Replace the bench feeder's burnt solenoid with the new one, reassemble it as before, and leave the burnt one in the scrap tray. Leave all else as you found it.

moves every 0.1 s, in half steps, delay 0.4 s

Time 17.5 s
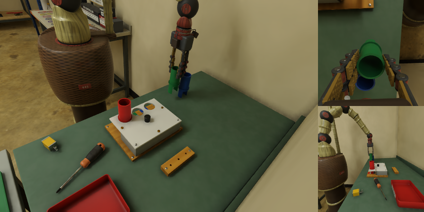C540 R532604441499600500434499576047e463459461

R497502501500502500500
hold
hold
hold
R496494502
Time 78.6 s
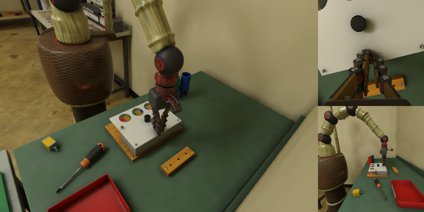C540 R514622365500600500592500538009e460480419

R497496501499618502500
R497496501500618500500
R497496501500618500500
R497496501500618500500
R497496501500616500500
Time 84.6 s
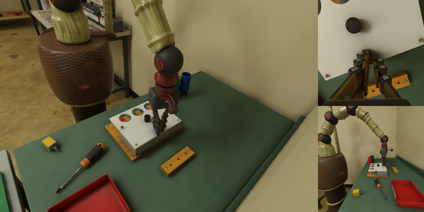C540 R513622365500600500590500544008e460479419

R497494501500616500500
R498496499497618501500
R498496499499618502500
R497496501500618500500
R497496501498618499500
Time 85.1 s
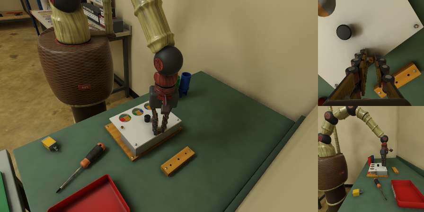C540 R513622365500600501600500496015e460479419

R496496502498618499500
R496496502500616500500
R496496502500616500500
R497498501500618500500
R497496501500618500500
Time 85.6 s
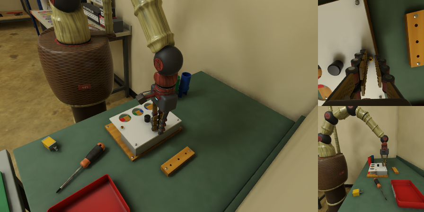C540 R513622365500600500540500408015e460479419

R496496502500618500500
R496496502500618500500
R496496502500618500500
R496496502500618500500
R496496502500618500500
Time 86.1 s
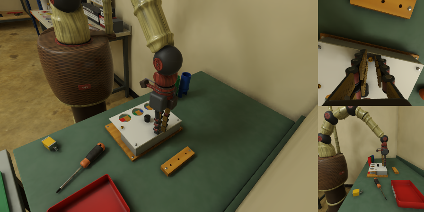C540 R513622365500600500435500424015e460479419

R498496503500616500500
R499496502500616500500
R499496502497618501500
R499496502497618501500
R499496502500618500500
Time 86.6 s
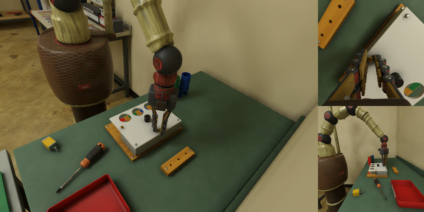C540 R513622365500600500403500525015e460479419

R499496502500618500500
R497498501498618499500
R499498502498610499492
R499496502500568500500
R497496501500524500500
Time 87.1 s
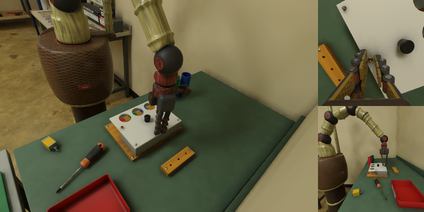C540 R513622365500600500480500598015e460479419

hold
hold
R497496501500500500500
hold
hold
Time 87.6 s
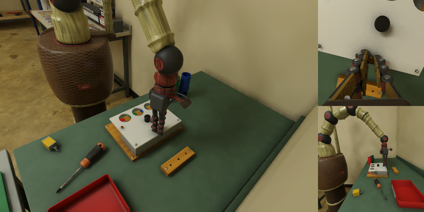C540 R513622365500600500553500585009e460479419

R496496502500450500500
R496496502500400500500
R496496502500384500500
R496496502501382498500
R494496501501382498500
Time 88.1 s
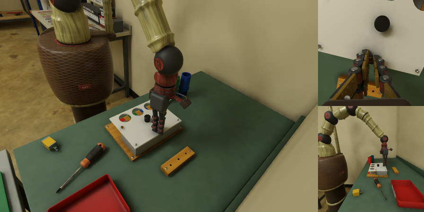C540 R513622365500600500553500585008e460479419

R494496501500382500500
R494496501500382500500
R497496501502382501500
R497496501502382501500
R497496501500382500500
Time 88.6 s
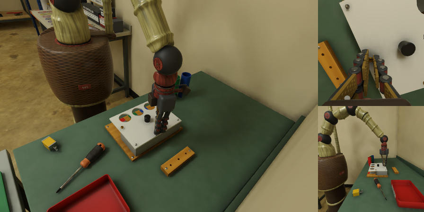C540 R513622365500600500454500589008e460479419

R497496501500382500500
R497496501500382500500
R497496501502382501500
R497496501502382501500
R497496501500382500500
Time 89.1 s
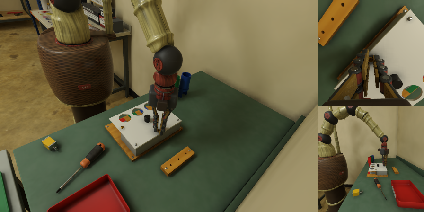C540 R513622365500600500400500497008e460479419

R497496501501382498500
R497496501501382498500
R497496501500382500500
R499496502500382500500
R499496502500382500500
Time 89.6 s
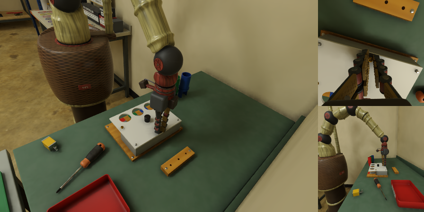C540 R513622365500600500459500409008e460479419

R497496501500382500500
R498496503500382500500
R498496503500382500500
R496496502501382498500
R496496502501382498500
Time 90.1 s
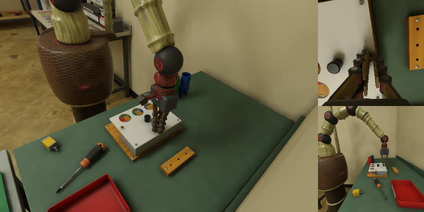C540 R513622365500600500565500424008e460480419

R496496502500390500517
R496496502500432500500
R497496501500476500500
R497496501
hold
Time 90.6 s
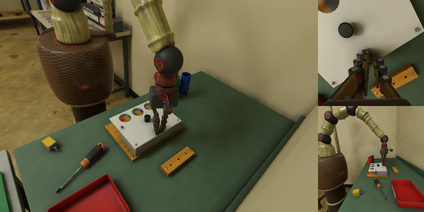C540 R513622365500600500597500525008e460479419

R497496501500500500500
Re510498488
hold
hold
hold
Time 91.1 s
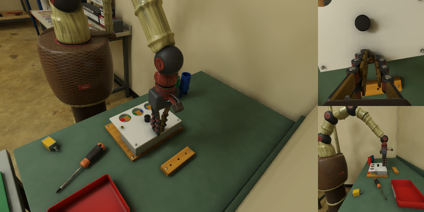C540 R513622365500600500585500553017e460479419

hold
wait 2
R498474503
R498450503500506500490
R500426507498530499500
R499420513500558500500
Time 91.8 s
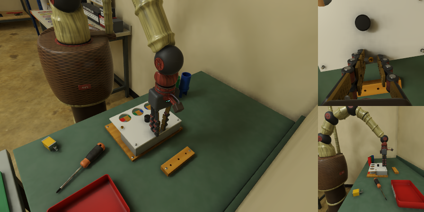C540 R513622365499600500585500553025e461479419

R500432519500580500500
R500452519500590500500
R500470519502590501500
R500476519500586500500
R499482521500586500500
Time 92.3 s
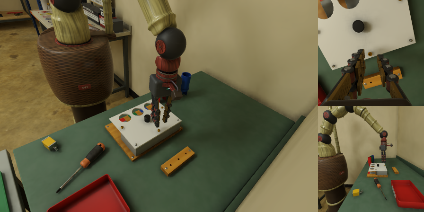C540 R513609367500600499594500533025e457471424

R499482521500588500500
R500486522500590500500
R500486522500592500500
R500488522500596500500
R500490522500598500500
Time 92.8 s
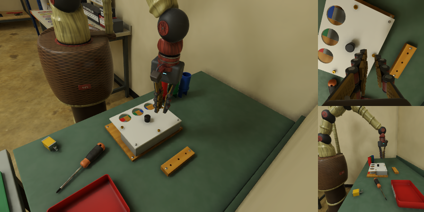C540 R514600372500600500588500452015e454465429

R499492523500600500500
R499492523500602500500
R499494523500602500500
R499494523500602500500
R499496523500602500500
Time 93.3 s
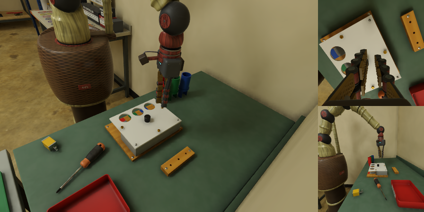C540 R515598378500600500517500402015e454462432

R499498523500602500500
R499498523500602500500
R500498522498602499500
R500500522498602499500
R499502523501602498500
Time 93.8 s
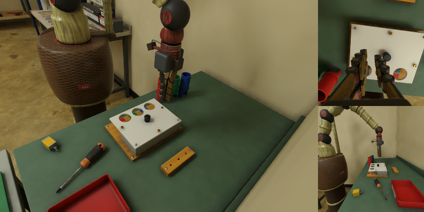C540 R515597384500600500429500430015e453461436

R499502523501598498500
R500502522500596500500
R500504522500592500500
R499508521500588500500
R497510519500586500500
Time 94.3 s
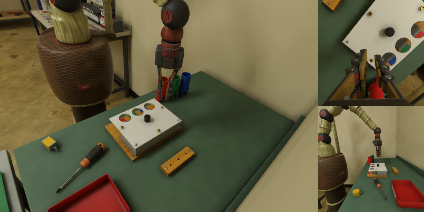C540 R516598390500600500402500519015e454460438

R499512521500586500500
R499518521498586499500
R500524519498584499500
R500540519500582500500
R499554516500576500500
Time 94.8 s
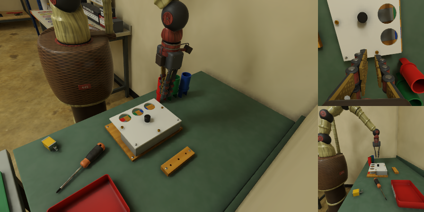C540 R517601395500600500451500587015e455460440

R497554512500548500500
R498540506498520499500
R496520502
hold
hold
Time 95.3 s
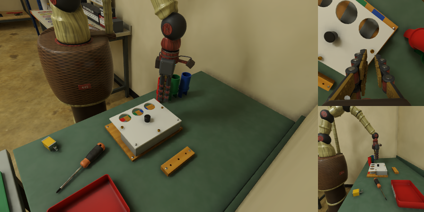C540 R517611400499600500527500596015e459464440

hold
R499498502
R499502502
R499514502
R497524501
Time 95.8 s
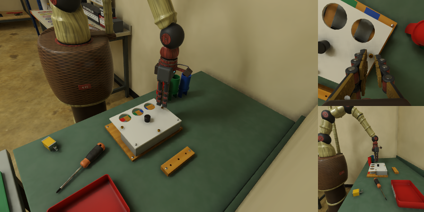C540 R517617401500600500535501594015e461467439

R497522501
R497512501501498498491
R499504502501500498500
hold
hold
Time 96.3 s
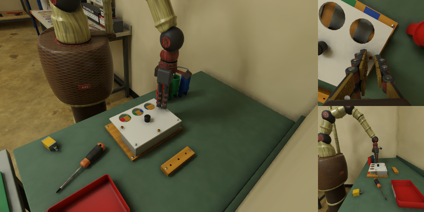C540 R517621401499600500535500594015e463470438

hold
hold
hold
R497498501500450500500
R496498502500400500500
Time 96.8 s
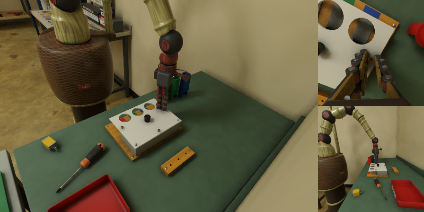C540 R517623401500600500535500594013e464471437

R496498500500382500500
R496498500500382500500
R497498501500380500500
R497498501502380501500
R497498501502380501500
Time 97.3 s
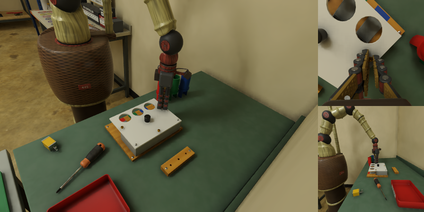C540 R517623401500600500500500600007e464471437

R497498501500380500500
R497500501501382498500
R497500501500382500500
R497500501500380500500
R497500501500380500500
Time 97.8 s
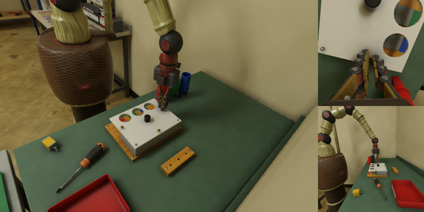C540 R517623401500600500410500543006e464471437

R499500502500382500500
R499500502500382500500
R499500502500380500500
R499500502500380500500
R499500502500380500500
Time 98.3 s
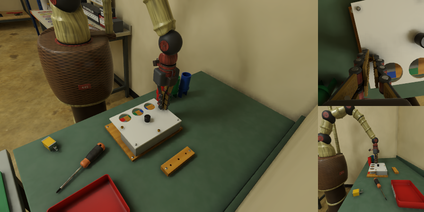C540 R517623400501600500422500438006e463471437

R499500502500380500500
R498500503500380500500
R496500502500380500500
R496500502500382500500
R496500502501382498500
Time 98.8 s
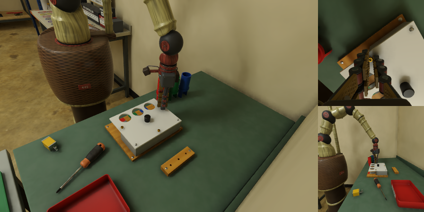C540 R518623400500600500522500402006e464471437

R496500502501380498500
R496500502500380500500
R496500502500380500500
R496500502501388498508
R497500501501432498500
